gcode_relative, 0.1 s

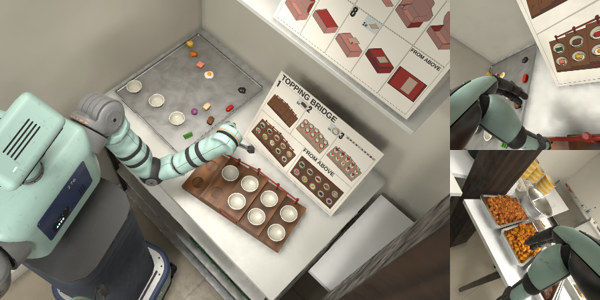R 389 -210 284, 0 0 -100, 100 0 0, 81, tips 13 -10 103, 18 89 104, 3 89 105. L 321 475 115, 0 -1 -100, 39 -92 1, 63, tips 13 -1 104, 18 -77 106, 3 -77 106. Base. Camera 590 -222 1448, -18 44 -88, 90 44 3

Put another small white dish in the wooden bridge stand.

T2 G91 G1 X-14.3 Y10.8 Z-0.1 A0.2 B-0.1 C-1.3 S63.2
